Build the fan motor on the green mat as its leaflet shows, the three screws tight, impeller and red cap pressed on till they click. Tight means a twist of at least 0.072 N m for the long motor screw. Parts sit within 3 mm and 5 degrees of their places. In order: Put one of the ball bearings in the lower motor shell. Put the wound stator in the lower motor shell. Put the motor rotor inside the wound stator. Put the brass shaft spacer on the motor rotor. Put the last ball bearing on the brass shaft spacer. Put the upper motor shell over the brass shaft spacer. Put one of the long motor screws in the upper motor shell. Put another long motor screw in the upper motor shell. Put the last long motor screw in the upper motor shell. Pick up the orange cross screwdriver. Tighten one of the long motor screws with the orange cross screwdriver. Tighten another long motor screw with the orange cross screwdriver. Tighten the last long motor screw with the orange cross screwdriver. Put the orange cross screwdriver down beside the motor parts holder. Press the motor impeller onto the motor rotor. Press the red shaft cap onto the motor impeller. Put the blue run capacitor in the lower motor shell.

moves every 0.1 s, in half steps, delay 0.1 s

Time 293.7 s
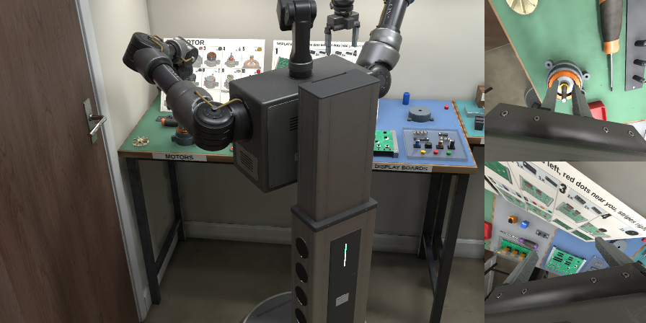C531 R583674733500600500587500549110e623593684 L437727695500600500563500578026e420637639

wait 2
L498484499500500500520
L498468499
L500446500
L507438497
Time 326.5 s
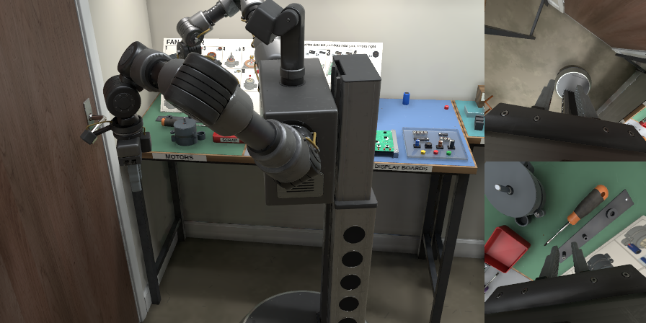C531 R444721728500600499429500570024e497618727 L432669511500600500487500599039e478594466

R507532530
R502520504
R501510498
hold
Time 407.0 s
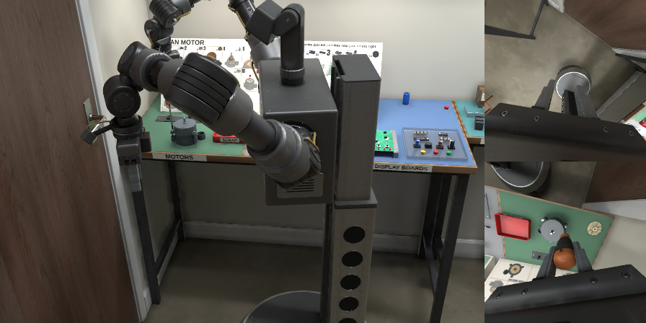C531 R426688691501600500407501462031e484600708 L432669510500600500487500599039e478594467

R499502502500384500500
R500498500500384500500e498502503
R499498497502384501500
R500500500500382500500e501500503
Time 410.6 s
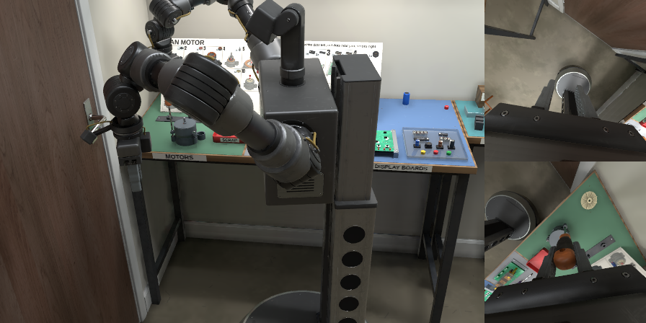C531 R426689691500600500427500569031e482607714 L433669510500600500487500599039e478594466

R501502498500616500500
R501504498500616500500
R500502500498616499500
R500502500497610501500
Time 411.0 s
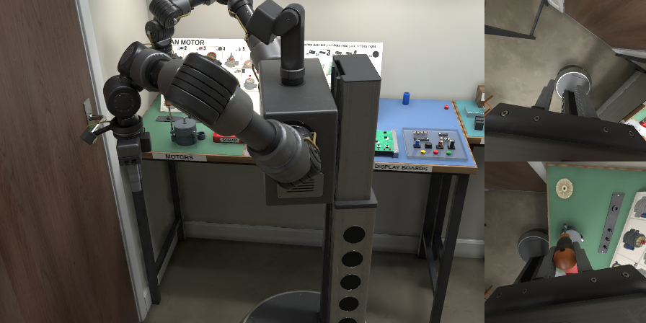C531 R426689691500600501499499600031e482607714 L432669510500600500487500599039e478594466

R500498500497574501500
R500494500499524502500
R498492499500462500500
R499494497500414500500
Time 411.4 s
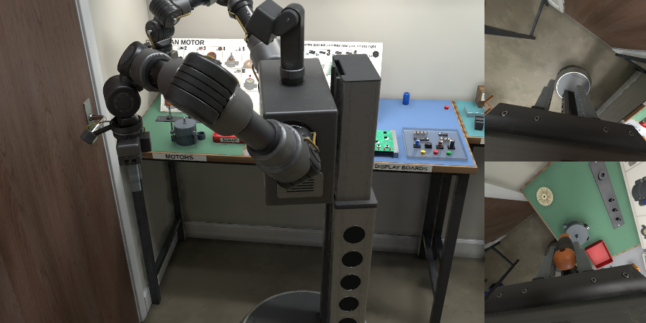C531 R426689691500600500548500588031e482608715 L432669511500600500487500599039e478594467

R501496498500390500500
R500498500500382500500
R500498500500384500500
R500500500500384500500
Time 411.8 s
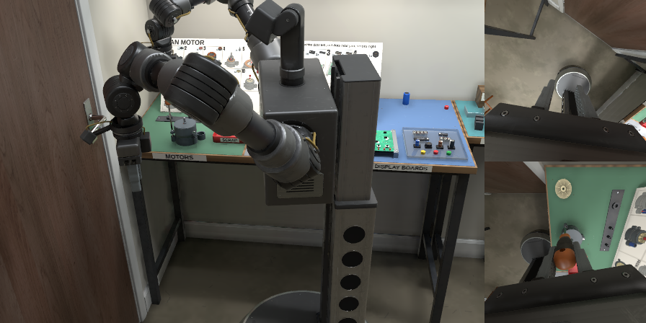C531 R426689691500600500484500599031e483605713 L432669510500600500486500599039e478594467

R500500500500382500500
R500500500500382500500e499498497
R502498501500382500500
R502500501500384500500
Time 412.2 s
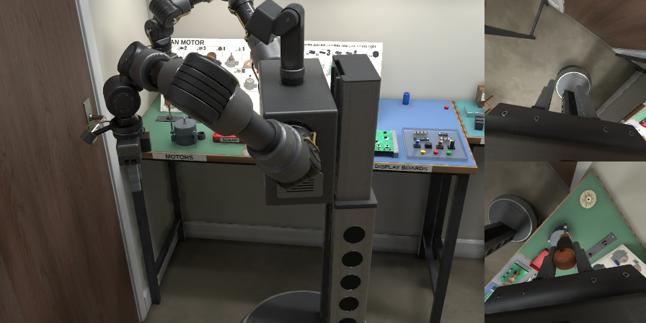C531 R426689691500600500418500557031e483603711 L432669510500600500487500599039e478594467

R502498501502384501500
R500498500502386501500
R500498500500384500500e501490491
R498500499500384500500
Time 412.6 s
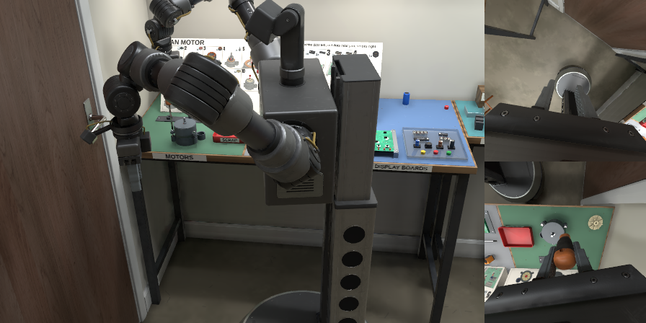C531 R426689691500600500402500482031e484601709 L432669511500600500487500599039e478594467

R500502500500382500500e500506504
R500500500500384500500
R500500500500384500500e502500501
R500498500500384500500
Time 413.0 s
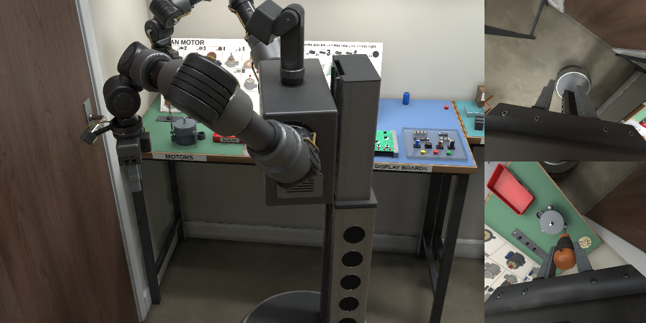C531 R426689691500600500445500417031e484601709 L432669511500600500487500599039e478594467

R501498498500382500500e501504506
R500498500500382500500
R500500500500384500500e502502504
R501500503500384500500
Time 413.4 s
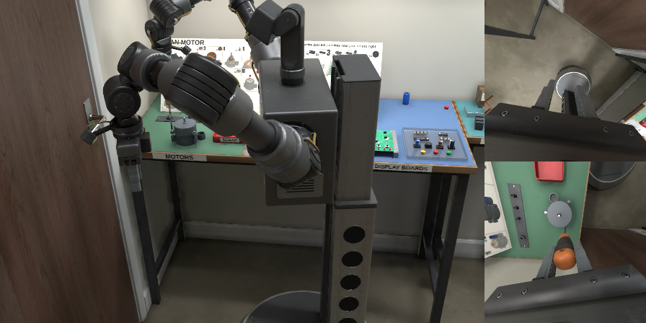C531 R426689691500600500522500402031e484601709 L432669510500600500487500599039e478594467

R501500498500384500500e503498499
R500498500500390500500
R500500500500428500500
R499498502500468500500
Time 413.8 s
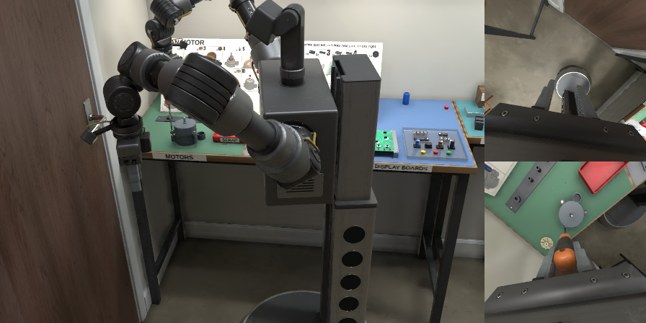C531 R426689691500600500584501446031e484600708 L432669510500600500487500599039e478594467

hold
hold
hold
R504500498
hold
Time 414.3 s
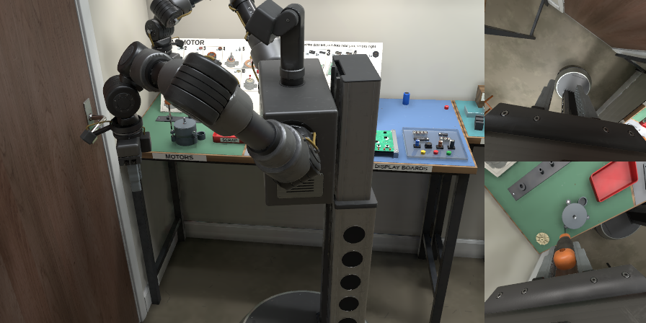C531 R426689691500600500591501458031e484599708 L432669511500600500487500599039e478594467

R503504499
R502506501500508500500
R500506500500544500500
R498504499500586500500
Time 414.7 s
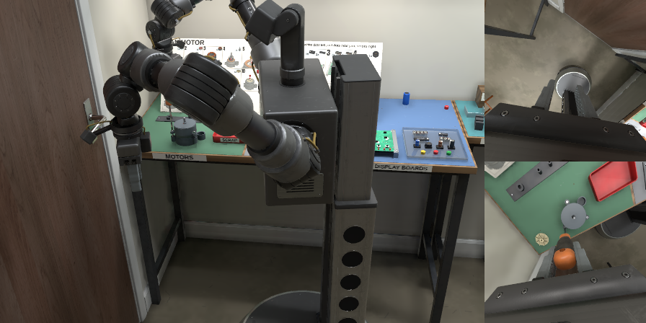C531 R426689691500600500589500454031e485600708 L432669510500600500487500599039e478594467

R498502499500610500500
R497502501500616500500e494518513
R497502501500616500500
R499502502502616501500
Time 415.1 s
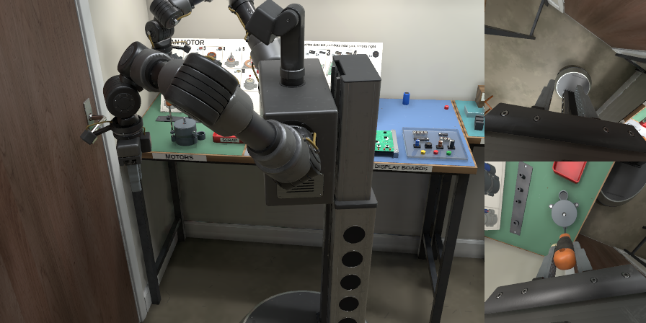C531 R426690691500600500535500406031e484602710 L432669510500600500487500599039e478594467

R500502500502616501500
R502502501502618501500
R501502503502616501500
R501502503500616500500e496516514
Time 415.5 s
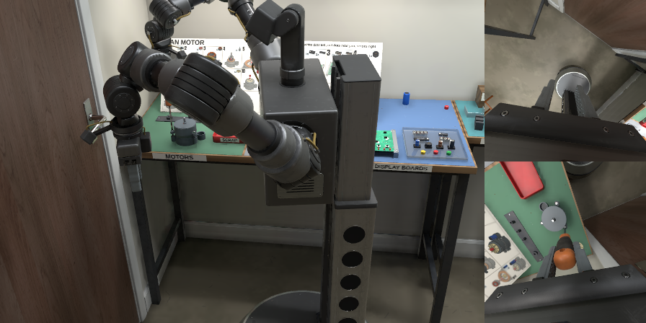C531 R426690691500600500458500409031e483604711 L432669510500600500486500599039e478594467

R499502502500618500500
R500502500501618498500
R500504500501616498500e499496494
R502502501501616498500
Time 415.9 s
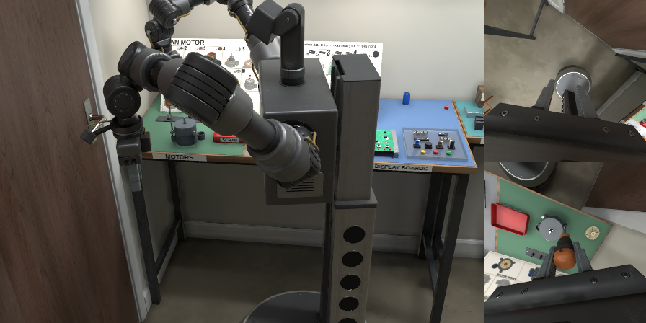C531 R426690691500600500405500468031e482606713 L432669511500600500487500599039e478593466

R502502501500616500500
R500502500500618500500
R500502500500618500500e498496496
R500504500500616500500
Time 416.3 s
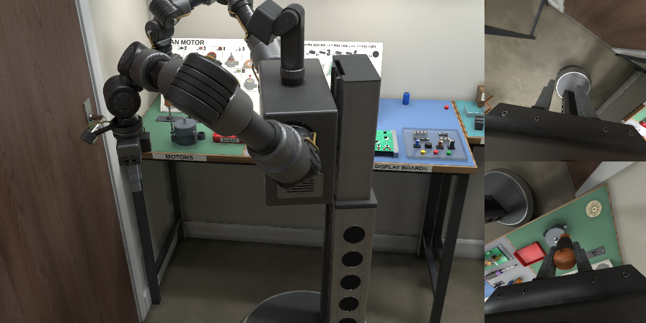C531 R426690691500600500411500545031e483607714 L432669511500600500486500599039e478594467

R500504500500616500500
R500504500498616499500
R499504502498616499500e500502500
R500504500498616499500e502496497
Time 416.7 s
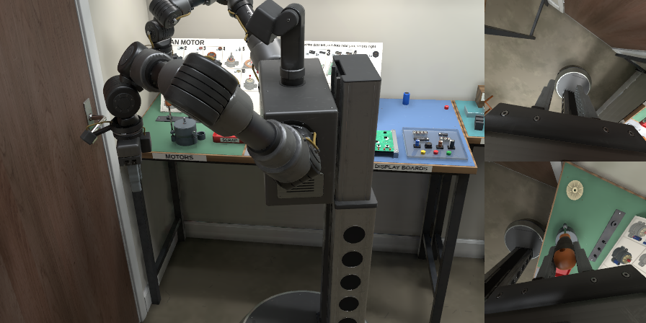C531 R426690691500600500470500595031e482607714 L432669510500600500487500599039e478594466

R500504500500616500500
R500504500500610500500
R500498500500574500500
R500494500499526502500
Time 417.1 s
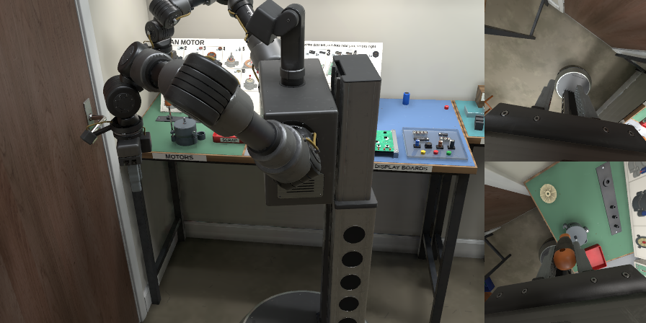C531 R426690691500600500543500590031e482607713 L433669510500600500486500599039e478594467

R501492498500462500500
R499494497500414500500
R499496497500388500500
R500498500500382500500
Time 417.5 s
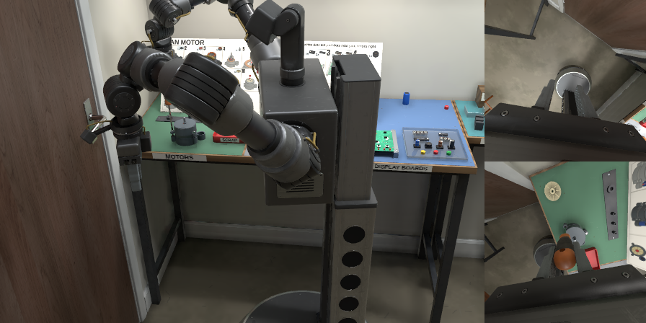C531 R426689691500600500514500599031e483606713 L432669511500600500487500599039e478594467

R499500502500382500500
R499500502500384500500e499498497
R500500500500384500500
R502500501500382500500
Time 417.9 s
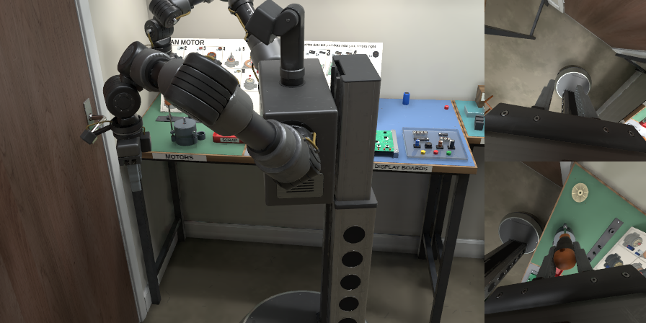C531 R426689691500600500438500579031e483603711 L432669511500600500487500599039e478594467

R502498501500382500500
R501498498500384500500
R501498498500382500500
R500498500500382500500e501490491
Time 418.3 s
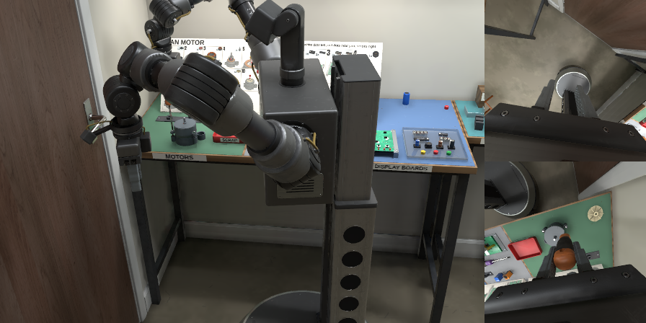C531 R426689691501600500401501510031e484602709 L432669511500600500486500599039e478594467

R500500500500382500500e500504504
R500500500500384500500
R500502500500382500500e500500500
R500500500500388500500
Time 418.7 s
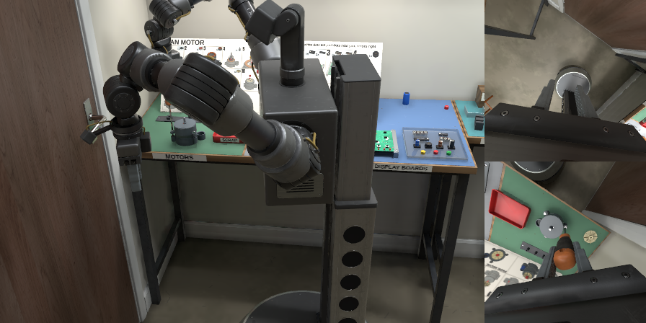C531 R426689691501600500423501436031e483601709 L432669511500600500487500599039e478594467

R501498498500426500500
hold
hold
hold
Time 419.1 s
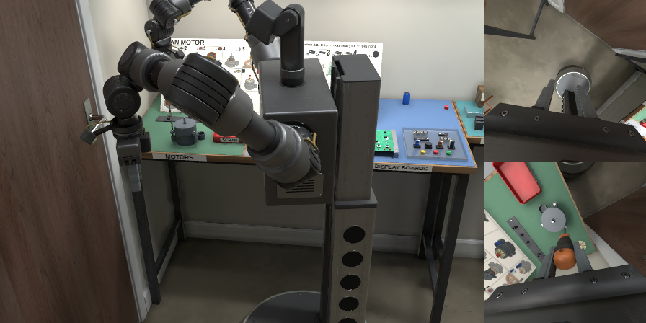C531 R426689691501600501457501410031e484600708 L432669511500600500487500599039e478594467

R500500500500500500500
hold
R499504497
R499508497500504500500
R498508499500524500500
R499502502500546500500
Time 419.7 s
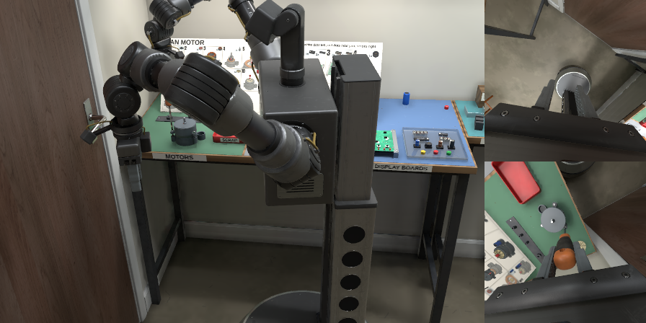C531 R426690690501600501456501410031e483600708 L432669510500600500487500599039e478594467

R501504503499560502500
R501504503499560502500
R501504503500554500500
R499506502500546500500
